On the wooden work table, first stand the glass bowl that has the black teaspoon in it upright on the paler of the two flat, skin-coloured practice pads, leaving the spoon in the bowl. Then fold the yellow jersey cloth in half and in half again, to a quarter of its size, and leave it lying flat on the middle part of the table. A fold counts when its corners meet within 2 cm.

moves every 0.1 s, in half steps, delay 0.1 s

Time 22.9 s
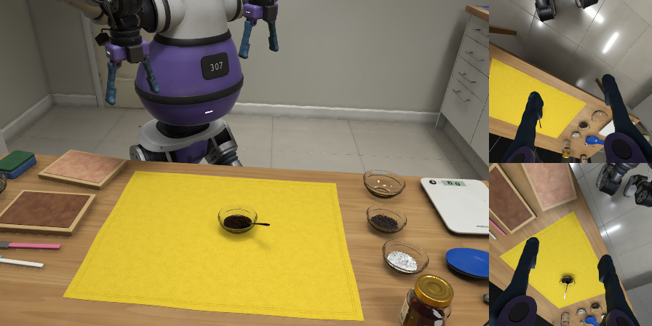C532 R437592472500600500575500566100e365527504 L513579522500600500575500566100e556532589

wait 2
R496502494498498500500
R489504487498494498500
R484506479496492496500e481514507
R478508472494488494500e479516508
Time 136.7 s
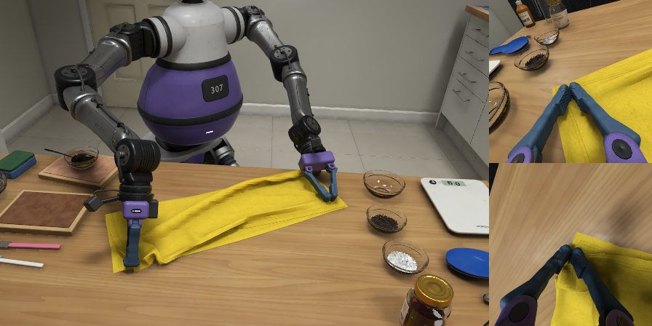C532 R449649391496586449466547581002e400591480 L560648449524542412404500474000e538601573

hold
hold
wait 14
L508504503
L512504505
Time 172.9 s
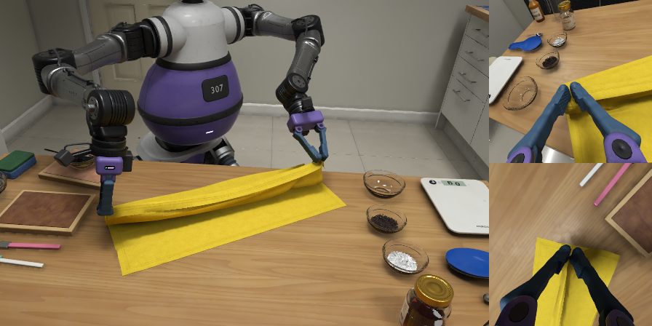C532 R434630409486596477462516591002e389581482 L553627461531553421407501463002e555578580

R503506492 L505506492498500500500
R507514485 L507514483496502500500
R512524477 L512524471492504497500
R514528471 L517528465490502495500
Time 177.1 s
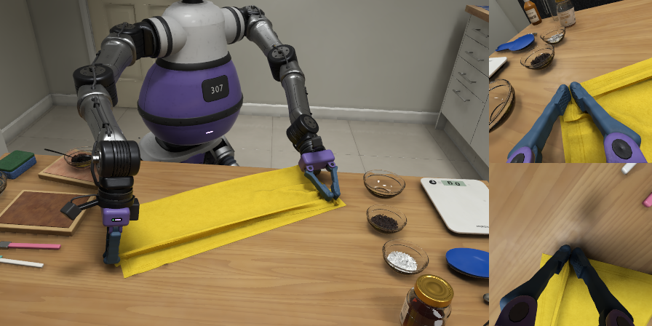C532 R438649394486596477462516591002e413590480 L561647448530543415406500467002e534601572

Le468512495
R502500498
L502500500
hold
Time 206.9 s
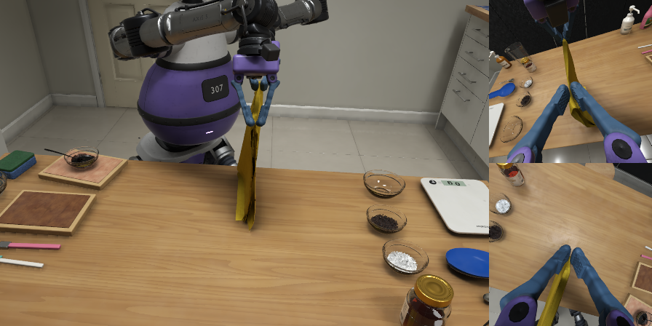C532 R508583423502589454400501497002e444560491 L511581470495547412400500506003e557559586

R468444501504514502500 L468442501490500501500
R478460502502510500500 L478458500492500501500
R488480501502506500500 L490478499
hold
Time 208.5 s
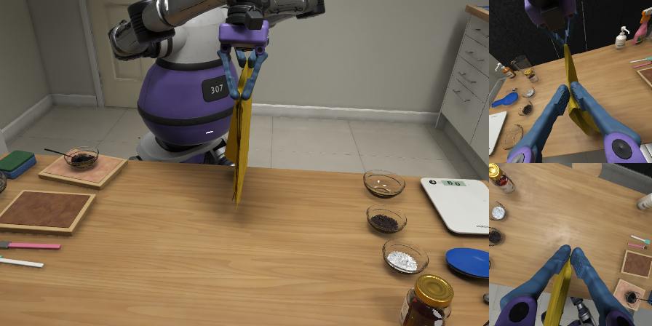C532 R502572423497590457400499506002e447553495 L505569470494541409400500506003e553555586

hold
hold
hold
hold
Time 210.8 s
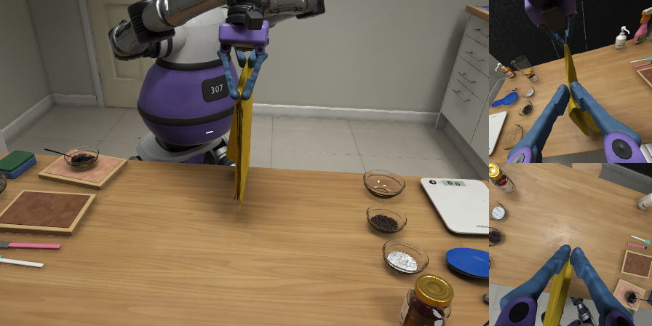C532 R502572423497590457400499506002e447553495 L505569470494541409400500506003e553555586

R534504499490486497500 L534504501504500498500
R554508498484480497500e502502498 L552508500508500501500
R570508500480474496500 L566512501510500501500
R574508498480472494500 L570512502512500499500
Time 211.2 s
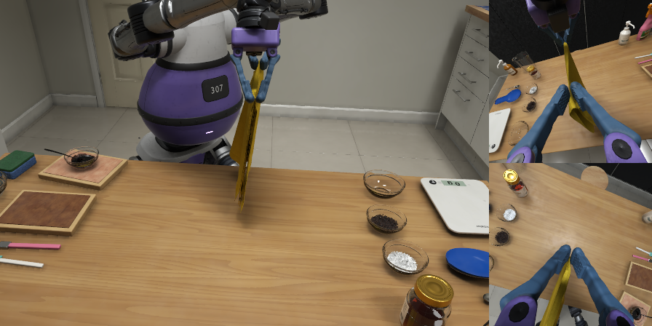C532 R513573423506585447400502491002e447554495 L515571470494546411400500506003e557556588

R574510498478472494500 L572512500512500499500
R574508498478472494500 L572510500510500499500
R574506498478470494500 L572510502510500499500
R576508498478470494500 L572512502512500499500
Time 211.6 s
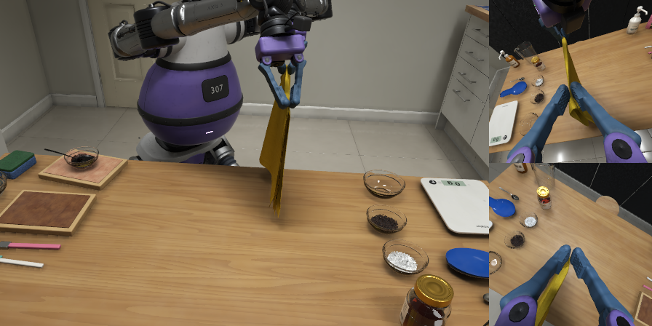C532 R530575423522575437405502469002e451558495 L531573470495553415400500507003e562559591

R572508498478472494500 L568512499510500499500
R558508499482478497500 L556510500508500501500
R540504499488484497500 L540506501506500500500
R520502500494492498500 L520502502
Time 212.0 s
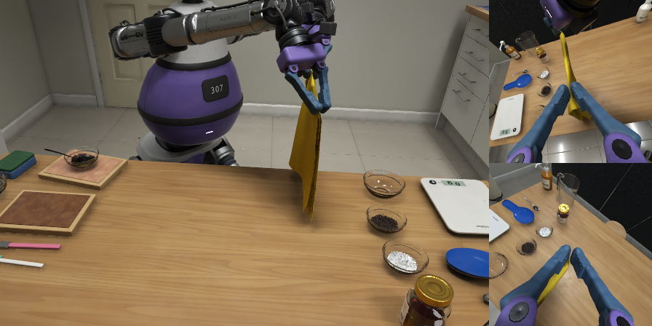C532 R542576423534566433411500454002e455561496 L543576470494558419400500507003e563561591

R506500498
hold
L500498500
hold
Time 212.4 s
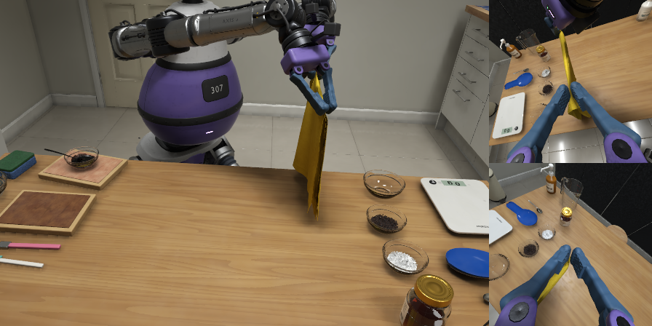C532 R544577423536565433412500452002e456561497 L545576470495559419400500507003e563562591

hold
R498500500
R498500498
R498498498 L500500500
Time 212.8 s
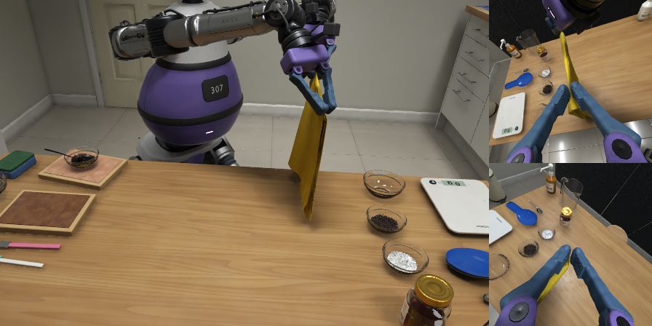C532 R543577423536565433412500453002e456561497 L545576470495559419400500507003e563562591

hold
hold
hold
R488508501504504500500 L488506501
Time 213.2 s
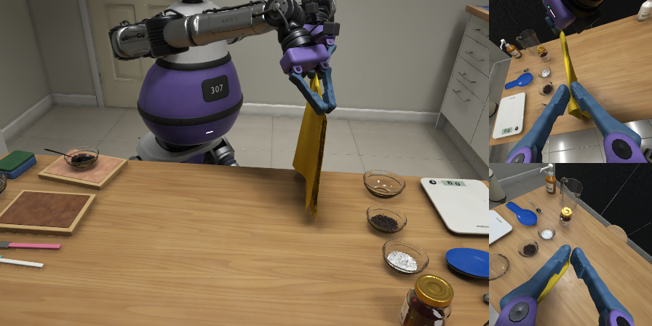C532 R543576423536565433412500453002e456561497 L545576470495559419400500507003e563562591

R474516502510510503500 L476514502498498500500
R458524501518518505500 L460520501496500500500e500494502
R450528502521522508500 L452524502494500500500
R444530504523524508500 L448528502494500500500
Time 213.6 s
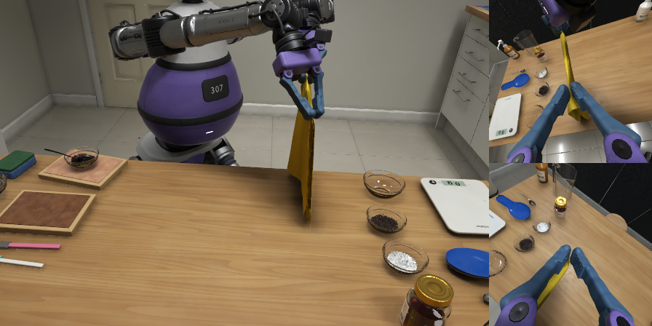C532 R537580423528572436408502462002e454562495 L538579470495557418400500506003e563561591

R442530503524524506500 L446530502494500502500
R443532506524524506500 L448528502494500502500
R445532506523524508500 L448528502494500500500
R443534506523522508500 L444532502
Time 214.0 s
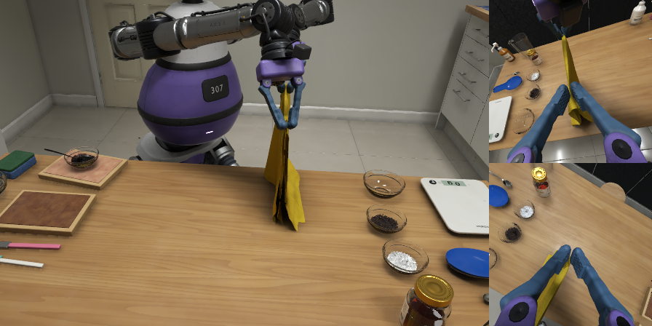C532 R524587424513584447402502480002e451562493 L526585471495553415400500506003e563561591

R441540505522520506500e473504484 L442538501498500502500
R438548503518516505500 L442548503
R440554503512510503500 L442554503
R440558503510506501500 L442558501502500498500
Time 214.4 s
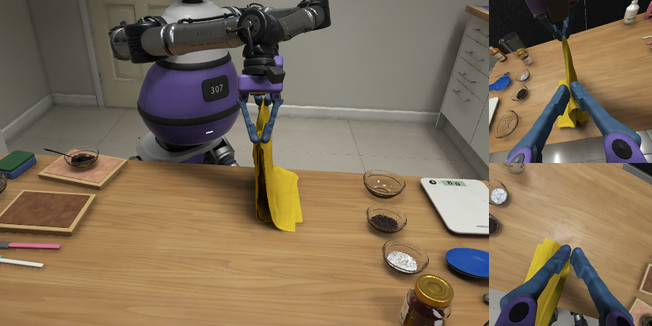C532 R511597425503591458400500493002e444564490 L513595471495551414400500506003e560564587

R440560503510506501500 L440560501504502498500
R440560503508506501500 L440560503504502500500
R442558503508506499500 L442560503504500500500e468522473
R442558503510506499500 L442560503504500498500
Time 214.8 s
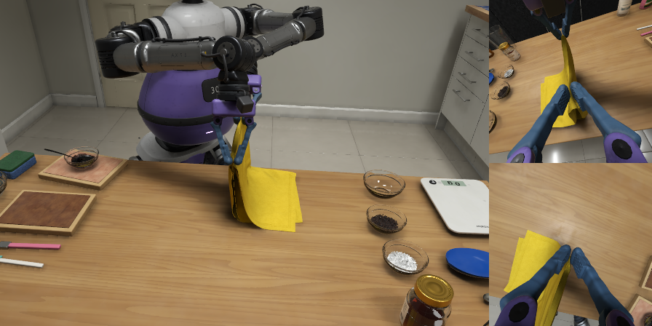C532 R496612425501593464400500498002e425572482 L498610471494554416400500507003e552571580

R440558503510504501500 L442560503504500498500
R442560503508504501500 L444560502504500500500
R442560503508506501500 L442560503504500500500
R439558505508506501500 L440558503504500500500
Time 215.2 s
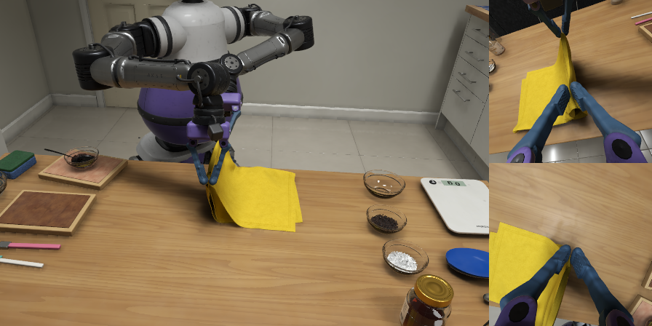C532 R484623426500595469400500502002e415577480 L487622472495556417400500507003e546577575

R441558505508504501500e448518500 L442558503504500500500e453528480
R446556504508504501500 L446556504502504500500
R450550502506504500500 L450550502498510500500
R458542503 L458542501496514502500
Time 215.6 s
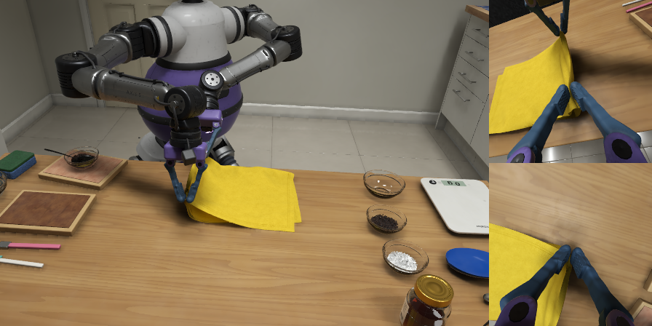C532 R471636427498597475400500505002e403582480 L474634472493558419400500509003e537584571

R464534503502502500500 L462534503494520502500
R469532506 L466532503492522501500
R472530504 L470530502492522501500
R476524502 L476522500492520501500
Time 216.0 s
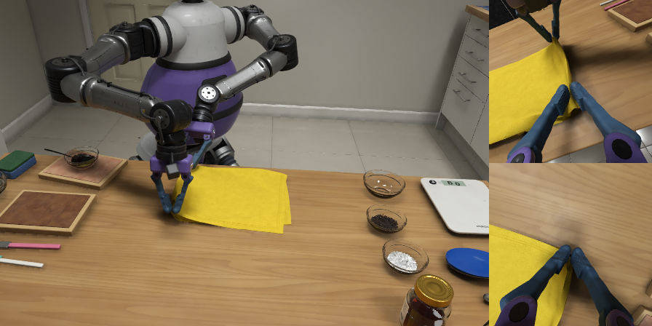C532 R463644428498597476400500506002e396585481 L466642473480553418403500523003e534591570

R484516503 L482516501494514502500
L490508501498508502500
R498502500
hold
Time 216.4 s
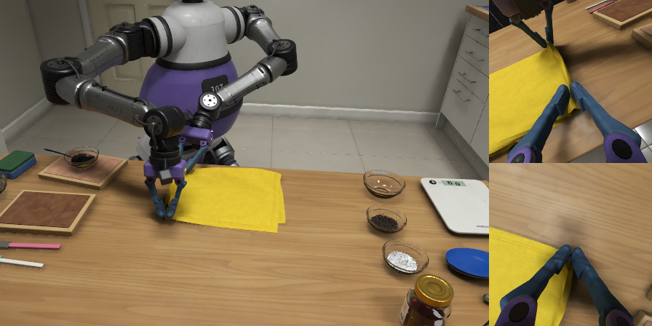C532 R460647428498597476400500506002e392587482 L462645473472550418405500532003e534595571

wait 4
R502500500
hold
hold
hold
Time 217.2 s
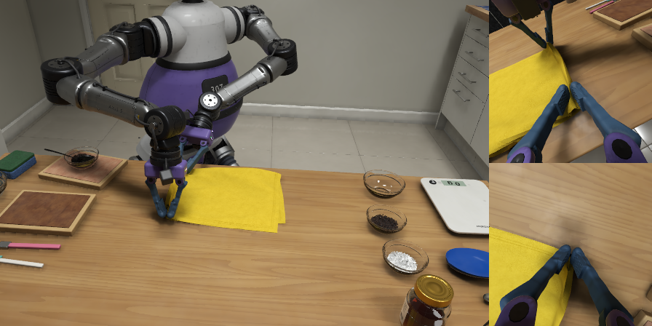C532 R461647428498597476400499506002e393587481 L463645473472550418405500532003e534595571

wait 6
R514486501 L516484499500498500500
R532468501498500500500 L532468501502494500500e522466504
R550448500496500500500 L552450502502492498500e532444507
R562434501496500500500 L562436503504492498500
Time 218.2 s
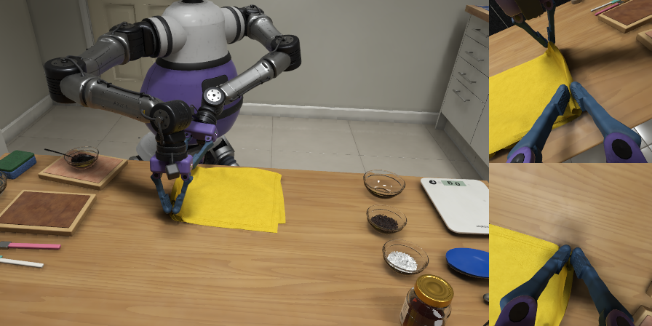C532 R465642428498597475400500506002e395586481 L467640473475551418404500529003e537592571

R568430501496500500500 L570430502504490500500
R570430502496500502500e566464497 L568432501504490500500
R568430499496500502500 L568430501504490498500
R568430499494500500500 L570430504504488498500
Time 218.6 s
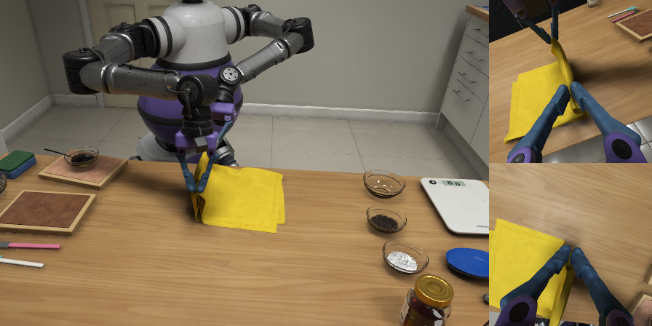C532 R480627428498596472400499506002e408580480 L483625473481553418402500522003e546578575

R568432501 L568430501504488498500e526440526
R568430501496500500500 L568432501506490498500e522442526
R568430501494500502500 L570430502506490498500e524448530
R568430499494500502500 L570430502504490500500e522456530
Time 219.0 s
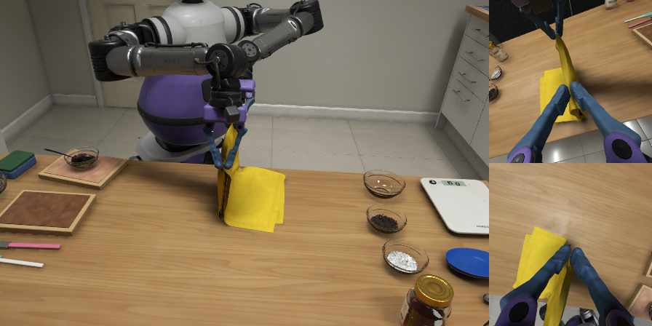C532 R498609428497595469400499506002e429570483 L500607474490557419401500513003e554563583

R566432499492498499500 L566432501502490500500e522464530
R566430499490496499500 L566430501498492500500e522468530
R562430497482494501500 L562428501492494499500
R559428495472490500500 L558428499484496501500
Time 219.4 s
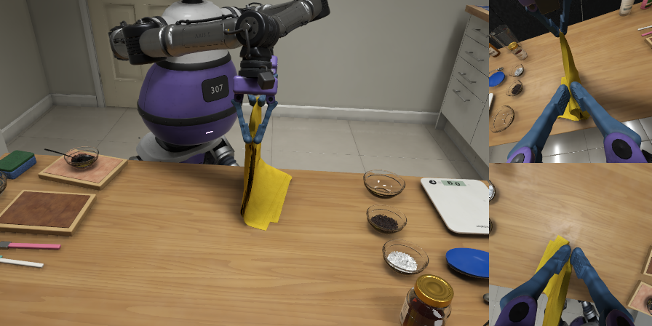C532 R512594428498592461400500503002e448563492 L515592475494555417400500507003e559556589

R557430492468486499500 L554430496480498500500
R557432492468484499500 L554432496482500501500
R559446495470478498500 L554448496
R559466495476472496500 L556466496504500500500
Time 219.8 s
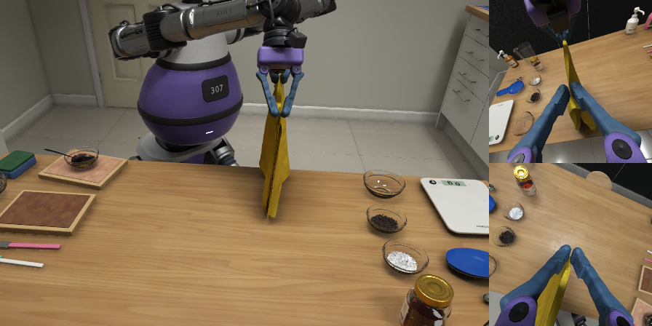C532 R523580427504582443400500493002e454559497 L526578474495546411400500506003e563555595

R557484494482470495500 L554486496516500499500
R556494496484468495500 L552498498522500498500
R554498498486464495500 L550502500524500498500
R552500496489464493500 L550502502524500498500
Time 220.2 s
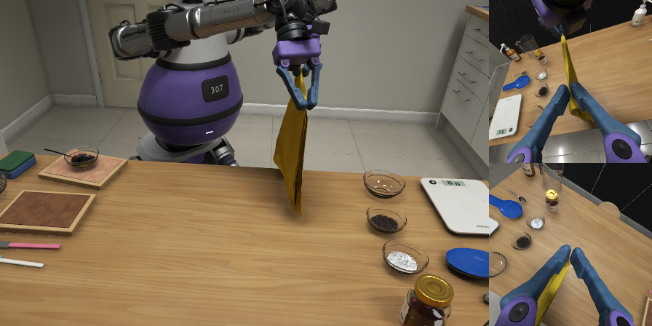C532 R536577427521573435405500469002e456559498 L538576474495556418400500506003e564554596

R554498496489466493500 L550502500526500498500
R552498498488468495500 L548504500526498498500
R542500499490472497500 L538504501520498498500
R530500498492480497500 L528502502514500497500
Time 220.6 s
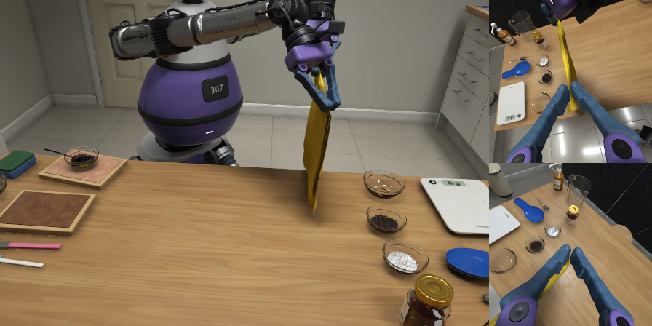C532 R548577426542566438417500444002e458562498 L549576474496572431400500506003e559555590

L514500501
R504500498498498498500
hold
hold
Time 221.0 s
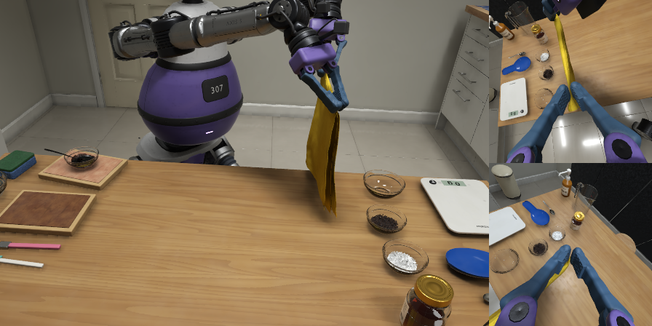C532 R550577426545565438419500441002e459563499 L551576474496574433400500506003e557555589

hold
hold
R490506499502506502500 L492504499494500502500
R478514500504516502500e483494493 L482512499486500501500
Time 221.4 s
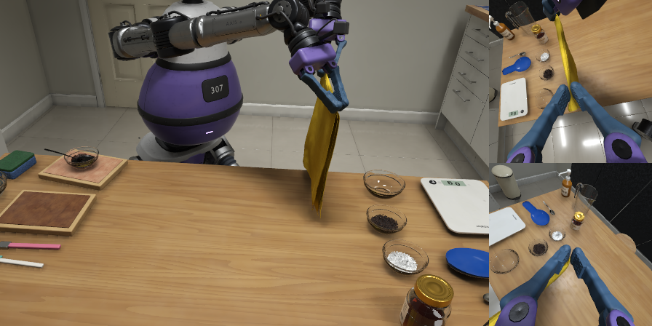C532 R550577426545565438419500441002e458563498 L551576474496574432400501506003e557555589

R466522501506524502500 L472520500476500500500
R458528501508530503500 L462522499468500501500
R454530500508534505500 L458526501466500503500e534504533
R454530500508534505500 L456526501468500503500e520498524
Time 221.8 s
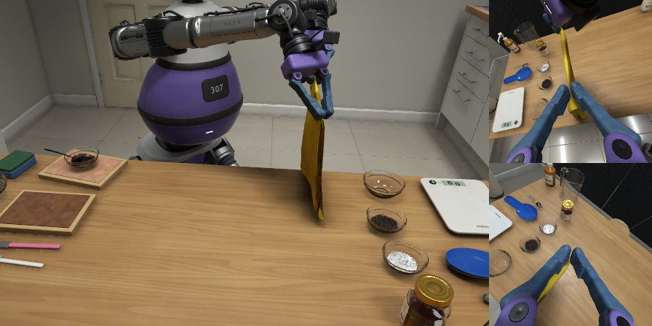C532 R542582426531568434409501459002e455562496 L544581473496559419400501506003e565557595

R450528502514532503500 L450524502476502502500e507498509
R444526504518530503500 L446524502486502503500
R441524505522526504500 L442522501496500502500
R439522505528522504500 L440520503506500500500
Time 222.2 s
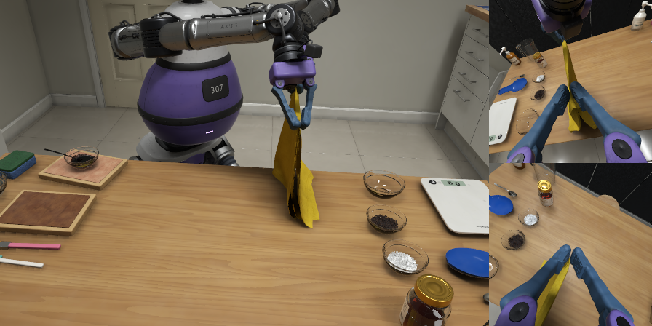C532 R531588427513576436402501481002e452562494 L533587474494545411400500506003e567557597

R435518505530520504500 L440516503512500499500
R437518507530520502500 L440516503514500499500
R437520505530520502500 L440520503516500499500
R435524505528518502500 L438524503514502499500e462488473
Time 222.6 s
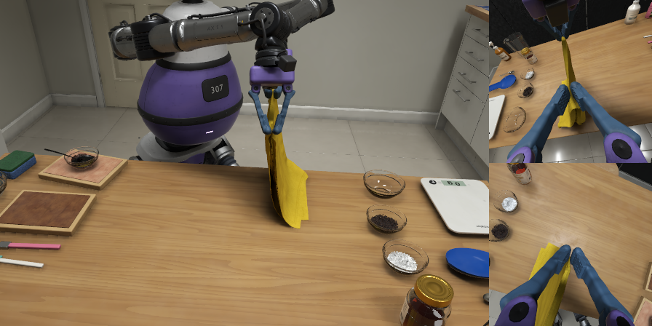C532 R517592428502589454400501497002e448563492 L519590474495553415400500506003e562556592

R433534505522512502500 L436534503510502499500
R433544505516508501500e434516469 L436544503506504498500
R436552503510504501500 L436552503504506500500
R438556503506500500500 L438556503500506500500
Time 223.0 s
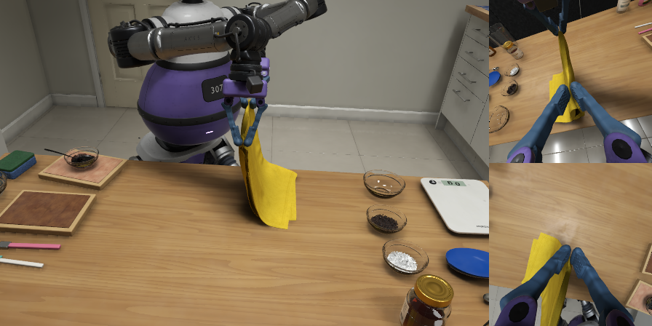C532 R502601429498594467400500506002e437566486 L505599475493559419400501509003e554555586

R439558505504500500500 L438560503500508500500
R440558503504500500500 L438558503500508500500
R440558503506500500500 L438558503500506500500
R438558503506500500500 L438558503500506500500
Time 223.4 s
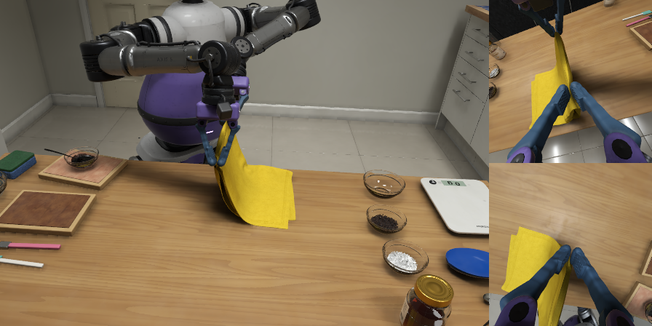C532 R486615430498596471400500506002e416574480 L489614476488559420401500515003e547564578

R438558503504500500500 L440558501500506500500e468532475
R440556503504500500500 L440558501500508500500e464532475
R438558503506500498500 L436558503500508500500e464538477
R438558503 L438558503500506500500e464542479
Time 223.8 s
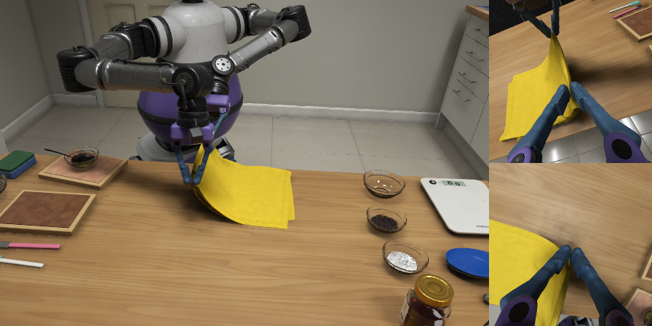C532 R473628430498596474400500506002e402580480 L475627476484559421402500520003e539572573

R442554503504500500500 L442554503498508502500e469542484
R448548504504500500500e455508508 L448548504496510502500
R456544503e461508507 L456542503494514502500
R464536503502500500500 L462536501492516503500
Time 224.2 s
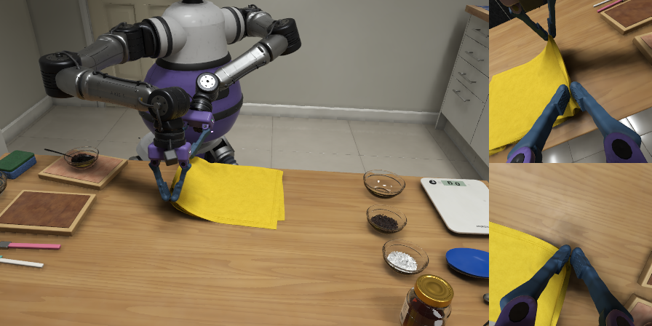C532 R461639431499597476400500506002e391583482 L463638476478557421404500528003e533581570

R468534503 L466532501492516503500
R472530504 L468530503492516503500e500550502
R478522502 L476524502494512504500e500548502
R486516503 L484516501496508502500e502538504
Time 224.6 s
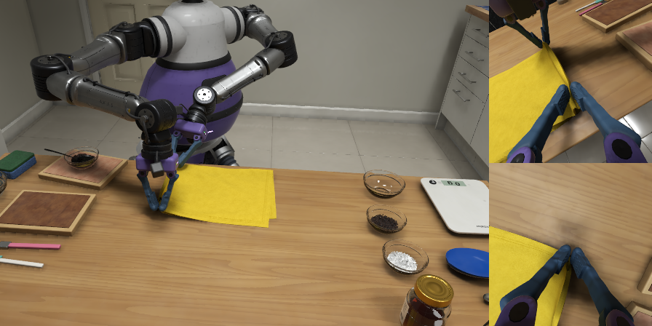C532 R455645431498597476400500506002e386585483 L457644477468552421407500537003e533588569

R490510501 L492508499496506500500e504520504
L498502500498502500500
hold
hold
R500500500500500500528 L500500500500500500527
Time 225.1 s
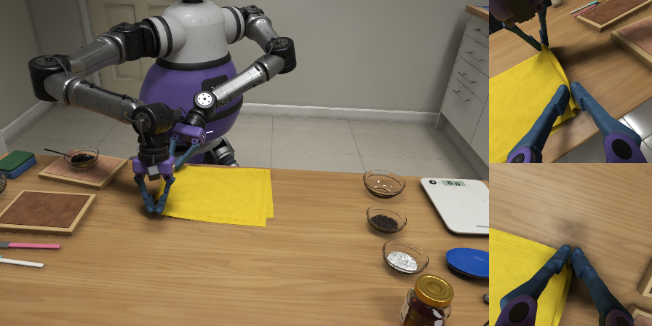C532 R453647432498597476400500506002e384586484 L455645477466550421408501540003e533594570

hold
hold
hold
hold
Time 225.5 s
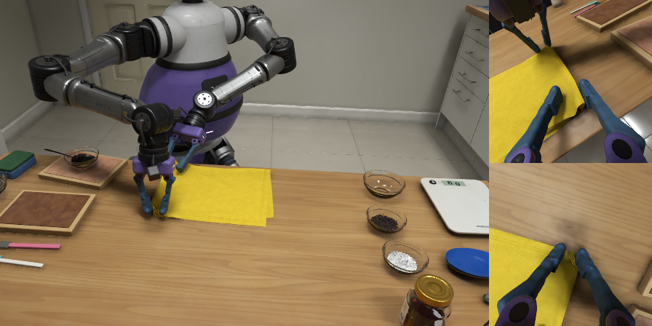C532 R453647432498597476400500506030e384586484 L455645477465550421408501540030e533594570

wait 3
R500496500 L500498500
R498486500 L498488500e504502502
R498470500 L496472500e506502502
R498450500 L498456500
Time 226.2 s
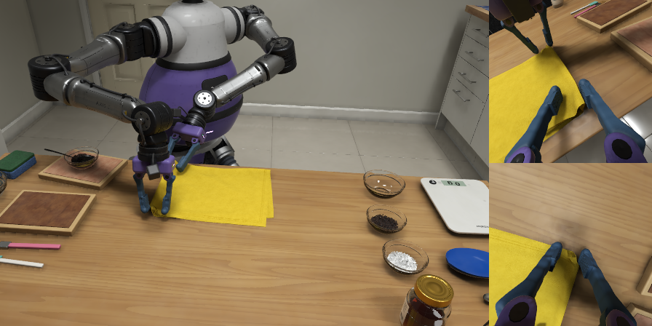C532 R453646432498597476400500506030e384585484 L455644477465550421408500540030e533594570

R506440500 L506446500500498500500
R542450497498500500500 L544454499500492500500
R581468492496500502500 L585474497500486500500
R599484490496500502500 L609488495500484502500e564484527
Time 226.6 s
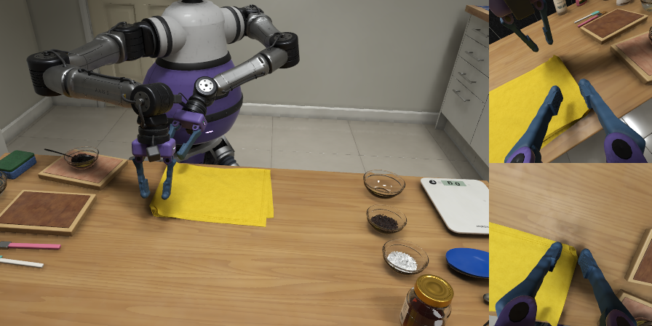C532 R459634431499597475400500506030e392582482 L461633477469550419407501536030e540588572

R601494490494502500500 L613496495500484500500
R603498490494502500500 L613502495500484500500
R607504490494500502500 L613506497500484500500
R605510490494498500500e604496506 L611510497500484500500e549504534
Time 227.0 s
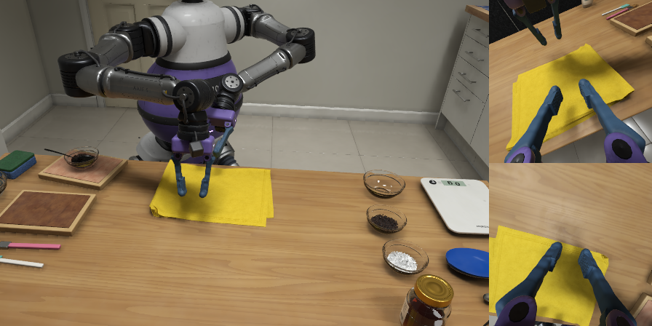C532 R479632429498596472400500507030e408581480 L483632476478550416403500526030e551587578

R601514490494500500500 L607512496500484500500e542500529
R595514489494500500500 L605516496500484500500e538504529
R593516491494498500500 L603516496500484500500e536508531
R575512492494500500500 L583512496500486500500e526506524
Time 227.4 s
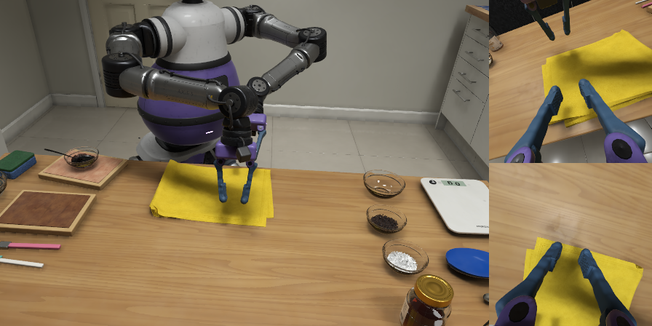C532 R502635427497595469400499506030e433582483 L507635475488550414401500514030e561588585

R553510492 L556508498500490500500
R527506494 L530504498
hold
hold
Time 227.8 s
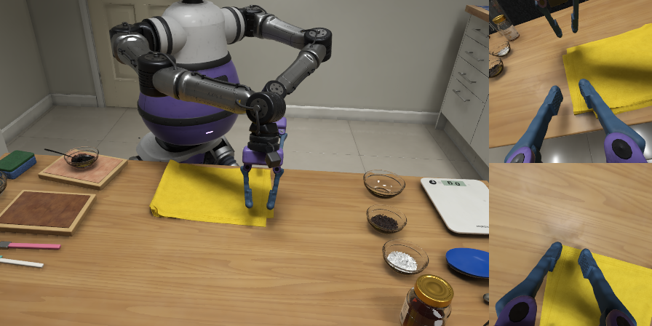C532 R514637426497594467400499506030e449584489 L521637475494550413400500506030e565589589

R498500498498500500500
hold
R500500500 L500500500
hold
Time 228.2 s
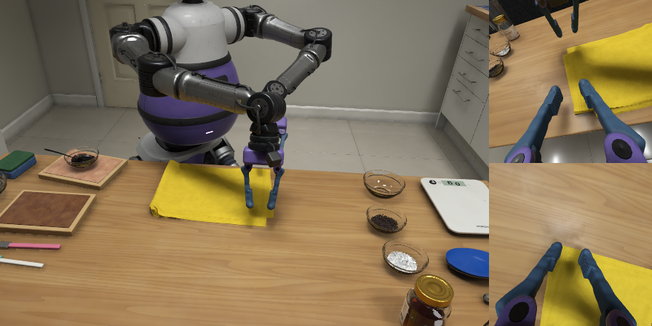C532 R514637426497594466400499506030e449584489 L521637475495550414400500506030e565589589

R504506500496500500500
R514516497490500501500
R524530496480500502500
R535542495472498502500
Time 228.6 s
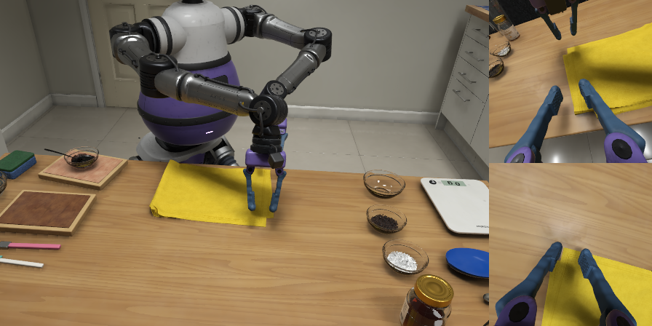C532 R516639426497592461400499507030e450585489 L521637475495550414400500506030e565589589

R531544494476498500500
R516536495486500501500
R506524498
R502516500498500500500
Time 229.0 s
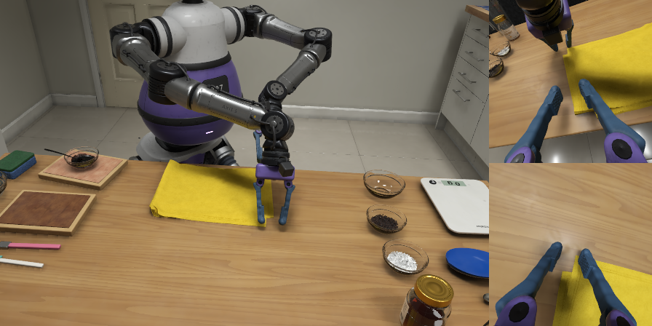C532 R521648425496585448400499506030e454590492 L521637475495550414400500506030e565589589

R502510500
R506506504
R509506509 L500502500
R515506511
